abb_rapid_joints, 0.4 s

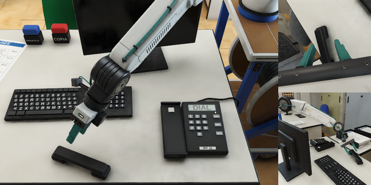R joints -43 67 51 -16 31 84, 940 582 86, 49 26 -83, -36 -81 -47, 52. Camera 759 1017 768, 0 -66 -75, -100 0 0
MoveAbsJ [-42.9,66.6,50.8,-16.3,30.6,83.6], vmax, fine, tool0;
g_MoveTo 51.8;

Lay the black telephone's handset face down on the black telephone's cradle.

MoveAbsJ [-45.6,66.2,50.3,-17.9,34.1,86.0], vmax, fine, tool0;
g_MoveTo 55.8;
